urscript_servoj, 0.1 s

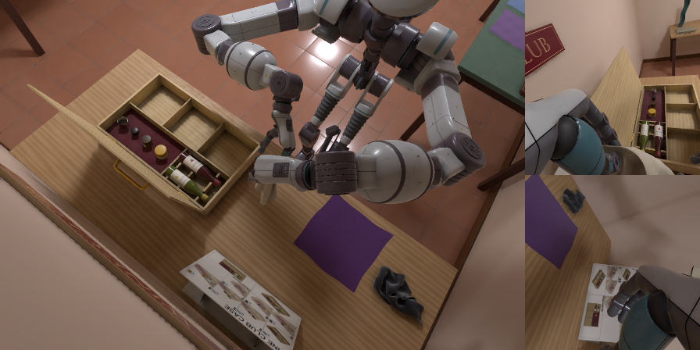R joints 96 46 -65 130 47 -75 2, 665 -61 1140, 57 -23 -79, 42 91 4, 44, tips 21 25 153, 30 90 154, 6 90 155. L joints 128 27 -78 65 117 -81 -10, 811 28 1376, -22 -13 -97, -54 84 1, 0, tips 21 -50 151, 30 -69 153, 6 -68 153. Torso joints 480. Base. Camera 1155 171 2197, -37 -18 -91, -59 81 8
servoj([1.6686, 0.8011, -1.1295, 2.2657, 0.8169, -1.3022, 0.0420]) # right
rq_move(160) # right
set_thumb([0.021, 0.025, 0.153]) # right
set_index([0.030, 0.090, 0.154]) # right
set_middle([0.006, 0.090, 0.155]) # right
servoj([2.2423, 0.4777, -1.3607, 1.1351, 2.0478, -1.4056, -0.1661]) # left
rq_move(255) # left
set_thumb([0.021, -0.050, 0.151]) # left
set_index([0.030, -0.069, 0.153]) # left
set_middle([0.006, -0.068, 0.153]) # left
set_torso([0.480])
set_base([0.000, 0.000, 0.0000])

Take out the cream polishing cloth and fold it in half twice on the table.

servoj([1.6617, 0.7926, -1.1685, 2.3065, 0.6563, -1.2855, -0.0055]) # right
rq_move(159) # right
set_thumb([0.021, 0.026, 0.153]) # right
set_middle([0.006, 0.091, 0.155]) # right
servoj([2.2440, 0.4861, -1.3656, 1.1470, 2.0338, -1.3859, -0.1304]) # left
set_thumb([0.023, -0.056, 0.149]) # left
set_index([0.030, -0.064, 0.152]) # left
set_middle([0.006, -0.068, 0.152]) # left
